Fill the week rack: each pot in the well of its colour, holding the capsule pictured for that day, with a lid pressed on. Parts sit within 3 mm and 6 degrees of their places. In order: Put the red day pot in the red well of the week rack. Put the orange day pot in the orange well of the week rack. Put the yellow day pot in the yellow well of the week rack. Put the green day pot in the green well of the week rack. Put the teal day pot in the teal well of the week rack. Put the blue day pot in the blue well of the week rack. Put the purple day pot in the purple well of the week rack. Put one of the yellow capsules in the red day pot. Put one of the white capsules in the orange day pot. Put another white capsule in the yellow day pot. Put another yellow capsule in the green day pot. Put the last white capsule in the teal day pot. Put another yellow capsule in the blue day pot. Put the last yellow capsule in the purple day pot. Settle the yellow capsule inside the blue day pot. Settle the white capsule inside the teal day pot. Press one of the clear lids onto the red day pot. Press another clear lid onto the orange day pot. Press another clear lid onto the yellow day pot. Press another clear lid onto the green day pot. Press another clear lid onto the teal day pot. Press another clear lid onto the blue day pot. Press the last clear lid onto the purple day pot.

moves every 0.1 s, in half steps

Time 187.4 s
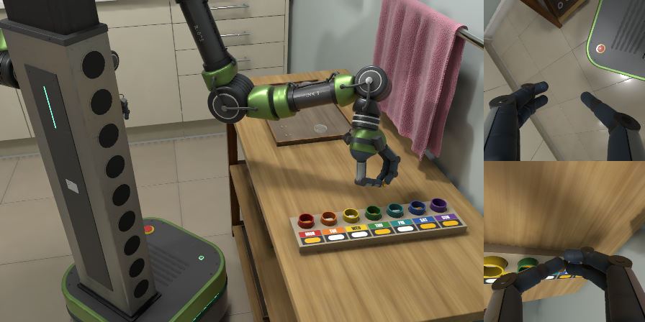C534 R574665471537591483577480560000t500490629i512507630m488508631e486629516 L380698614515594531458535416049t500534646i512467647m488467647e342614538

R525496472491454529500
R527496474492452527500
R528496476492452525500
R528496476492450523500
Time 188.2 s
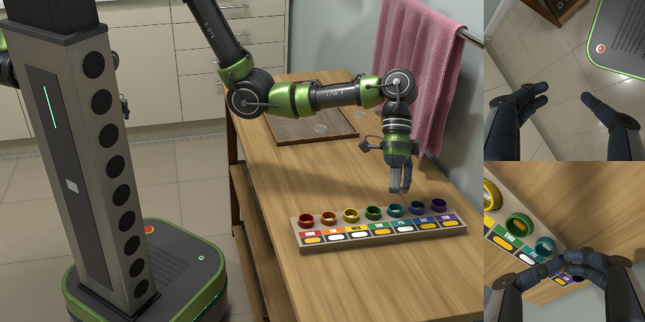C534 R582665463519598490540501592000t500490629i512507630m488508631e498623512 L380698614515594531458535416049t500534646i512467647m488467647e342614538

R534500487499448518500
R534500489499448516500
R534498489499448516500
R532498491500446514500
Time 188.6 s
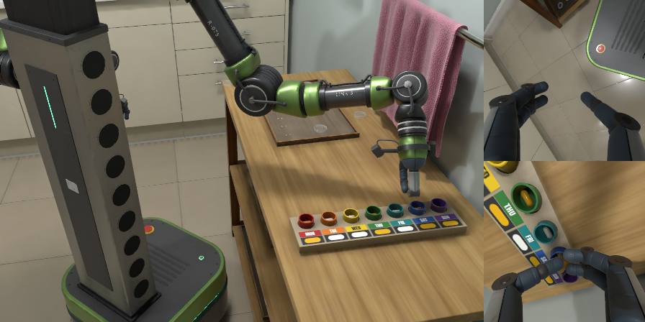C534 R588665461511599494513504599000t500490629i512507630m488508631e503621510 L380698614515594531458535416049t500534646i512467647m488467647e342614538

R534498491502446514500
R534500493502446512500
R535500494502446512500
R535500496502446511500
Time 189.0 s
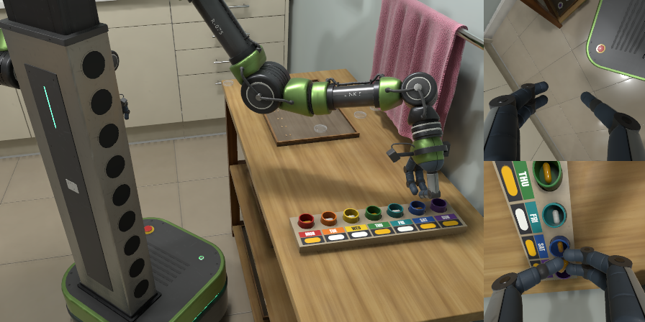C534 R593665460504600498484503599000t500490629i512507630m488508631e507618508 L380698614515594531458535416049t500534646i512467647m488467647e342614538

R535498496503446509500
R533498495503448507500
R531498495501450504500
R527498496500456500500
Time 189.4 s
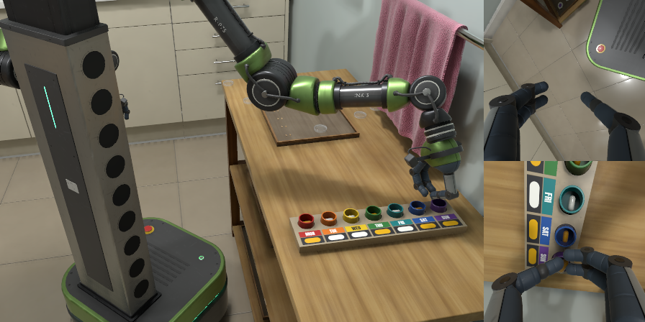C534 R598665460500600500458500591000t500490629i512507630m488508631e510615506 L380698614515594531458535416049t500534646i512467647m488467647e342614538

R523498498500464500500
R516498499500474498500
hold
hold
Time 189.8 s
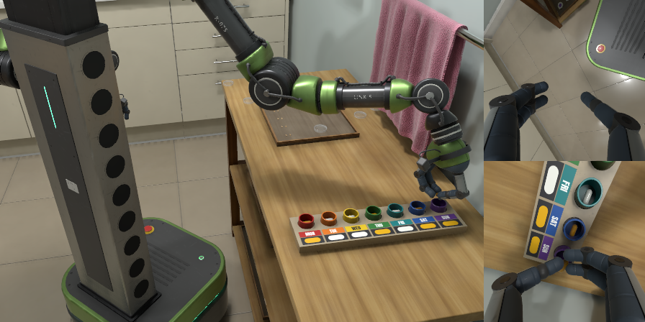C534 R601666459500600500444500583000t500490629i512507630m488508631e511614505 L380698614515594531458535416049t500534646i512467647m488467647e342614538

hold
hold
hold
R500508502
R499518504
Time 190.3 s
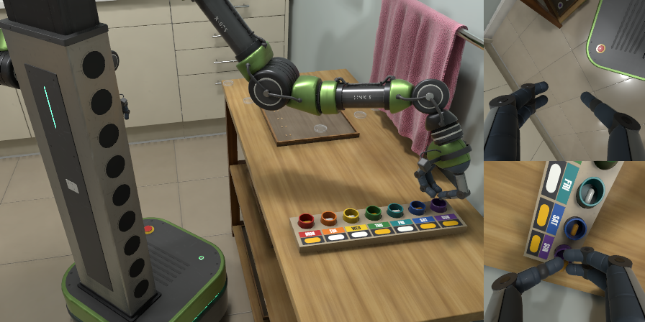C534 R602666459500600500442500582000t500490629i512507630m488508631e511614505 L380698614515594531458535416049t500534646i512467647m488467647e342614538

R499522504
R499522504
R500514502
hold
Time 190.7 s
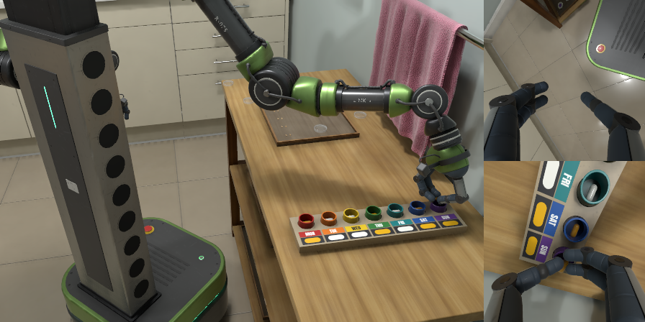C534 R602669460500600500443500582000t500490629i512507630m488508631e511614505 L380698614515594531458535416049t500534646i512467647m488467647e342614538

R498504500
Rm500498499
Rt500501500m500499500
Rt500499500i500501500m500501500
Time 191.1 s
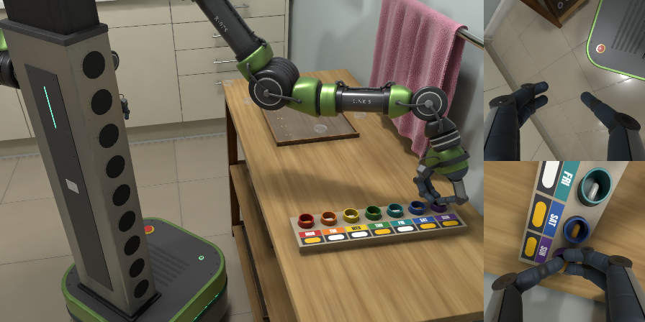C534 R602670460500600500442500582000t500491629i512507630m488509632e511614505 L380698614515594531458535416049t500534646i512467647m488467647e342614538

Rt500497500i500503500m500502500
Rt500496500i500504500m500503499
Ri500503500
Rt500499500
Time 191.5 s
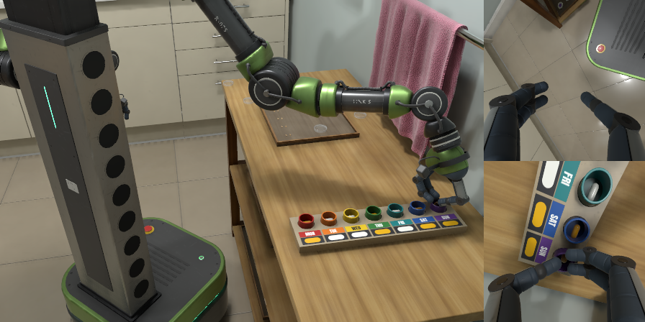C534 R602670460500600500442500582007t500487630i512511630m488511631e511614505 L380698614515594531458535416049t500534646i512467647m488467647e342614538

hold
Ri500501501
R498494500
R498490500t500496500i500505501m500504500
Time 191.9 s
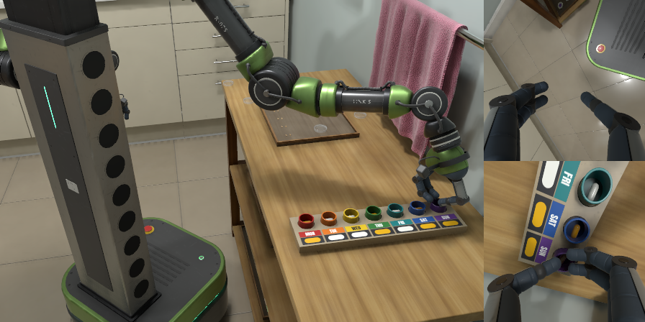C534 R602670460500600500442500582008t500487630i512511631m488512631e511614505 L380698614515594531458535416049t500534646i512467647m488467647e342614538

R498484502t500494500i500507500m500506500
R498480502
R498482502
Ri500501500
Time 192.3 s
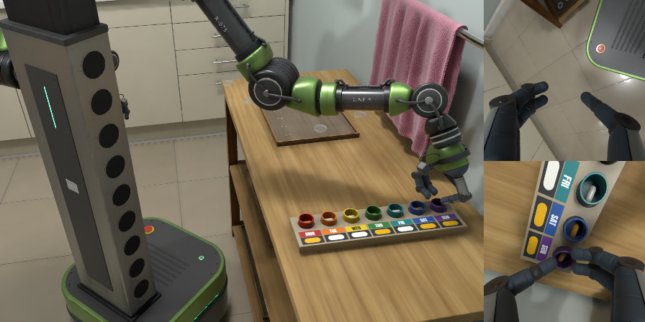C534 R602668460500600500442500582019t500481630i512518631m488517631e511614505 L380698614515594531458535416049t500534646i512467647m488467647e342614538

hold
hold
hold
R497494506t500496500i500504500m500504500
R494492513502498502500
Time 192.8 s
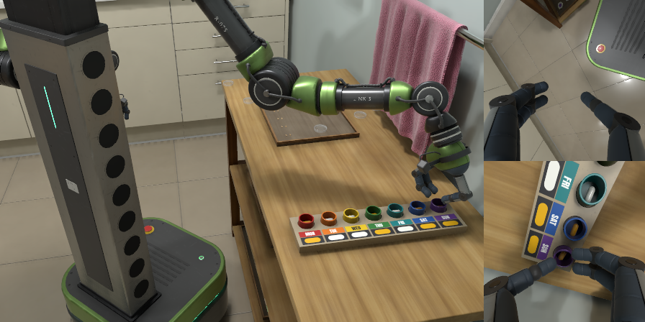C534 R602667460500600500442500582021t500480630i512519631m488518631e511614505 L380698614515594531458535416049t500534646i512467647m488467647e342614538

R490488525504498503500t500488500i500512500m500512500
R484488536t500497500i500503500m500504500
R481488541506500503500t500491500i500509500m500509500
R481492543505500505500t500497500i500503500m500503500
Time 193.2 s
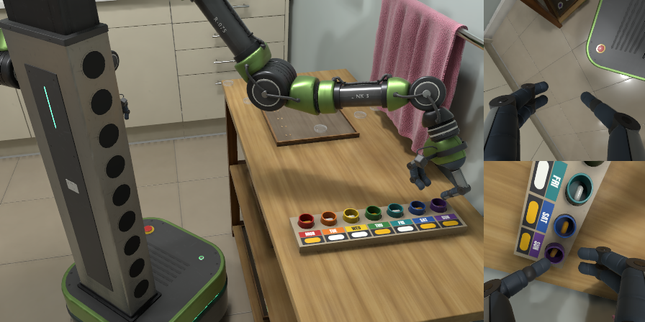C534 R600666464499600501442498581037t500472630i512526631m488527631e509616507 L380698614515594531458535416049t500534646i512467647m488467647e342614538

R484494536t500489508i500512508m500511508
R487498528504500503500t500484515i500512514m500512514
R491506519i500510512
R494512509t500492508i500506507m500507507
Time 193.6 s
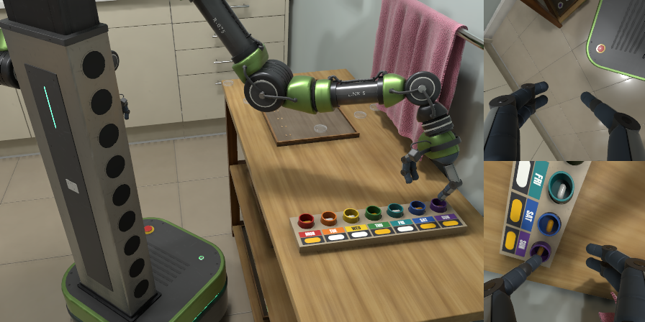C534 R598665469497600503442496581064t500458641i512540641m488539642e508617509 L380698614515594531458534416049t500534646i512467647m488467647e342614538

R497514504i500505503m500505503
R498514500t500499501i500504502
R498512500m500502501
R496512499
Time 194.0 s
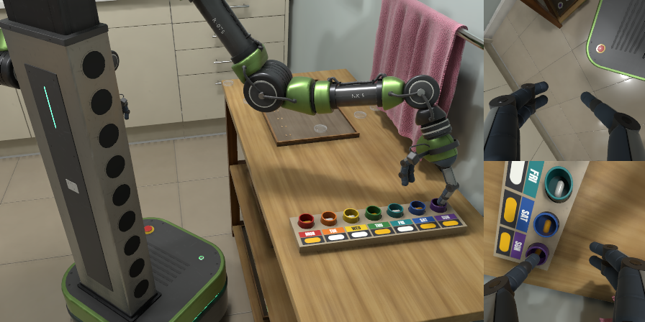C534 R598667469497600504442495581075t500453646i512546646m488545646e508618509 L380698614515594531458535416049t500534646i512467647m488467647e342614538

R494506499500490500500
R490502496500482500500
R489500494500472500500
R487500494500470500500
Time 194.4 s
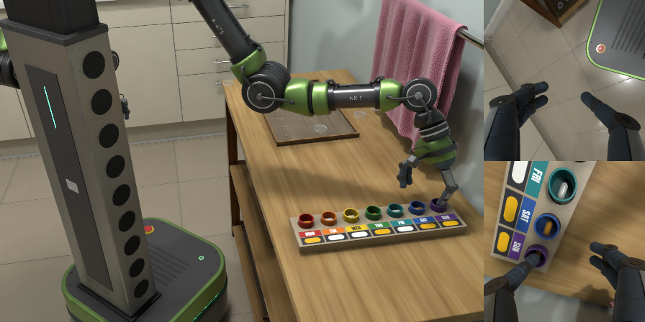C534 R597669469497600503436495577076t500453645i512546647m488546647e506618509 L380698614515594531458534416049t500534646i512467647m488467647e342614538

hold
R492498499500486500500
R496496499t500501500
R496492499
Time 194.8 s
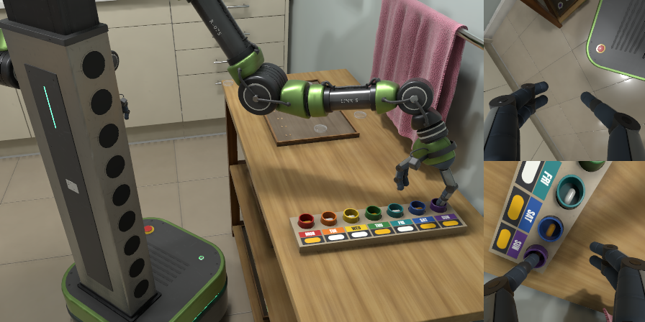C534 R596669468497600503429495571077t500452645i512546647m488546647e505619509 L380698614515594531458535416049t500534646i512467647m488467647e342614538

R498490500
R498486500
R500482500
R500480502
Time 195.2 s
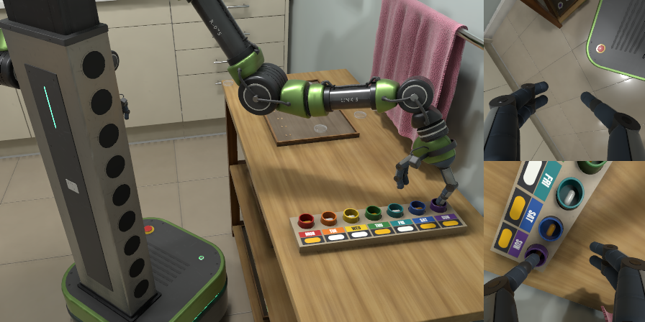C534 R596667468496600503429495570076t500453645i512546647m488546647e505619508 L380698614515594531458535416049t500534646i512467647m488467647e342614538

R507480507
R511484510
R511488510
R507494507
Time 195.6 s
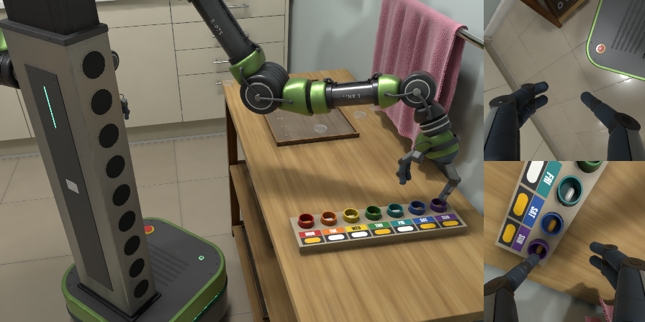C534 R597665469496600503429495570076t500453645i512546647m488546647e506618509 L380698614515594531458535416049t500534646i512467647m488467647e342614538

hold
hold
hold
hold
R484498497
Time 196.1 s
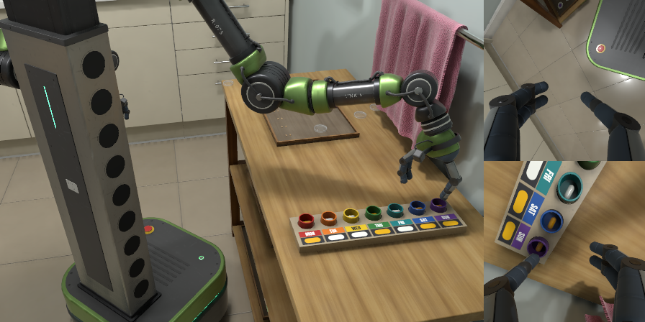C534 R598665470496600503429495570076t500453645i512546647m488546647e507618509 L380698614515594531458535416049t500534646i512467647m488467647e342614538

R468496495
R447498489
R431498487
R431500487
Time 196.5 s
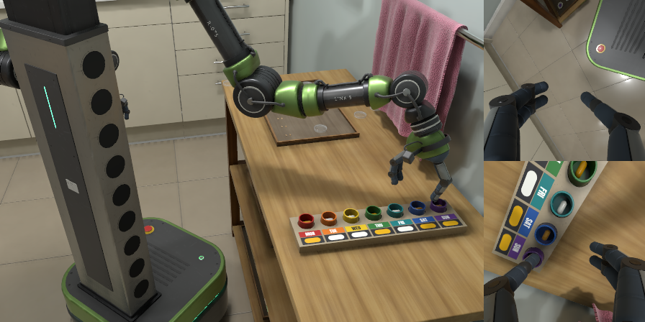C534 R591664468497600503429495570076t500453645i512546647m488546647e502621509 L380698614515594531458534416049t500534646i512467647m488467647e342614538

R439504488
R459510493
R476516496
R490516498
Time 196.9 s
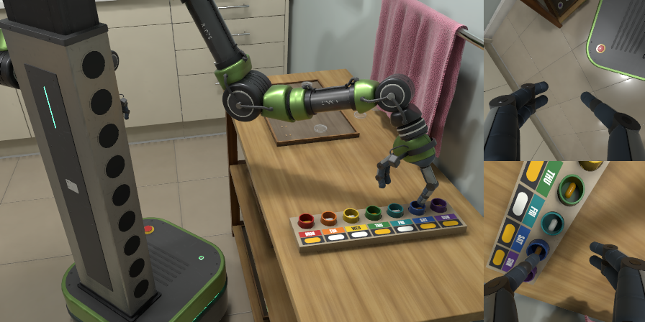C534 R584666467497600503429495570076t500453645i512546647m488546647e496624510 L380698614515594531458535416049t500534646i512467647m488467647e342614538

R496516499
R498514500
R498510502
R496508499
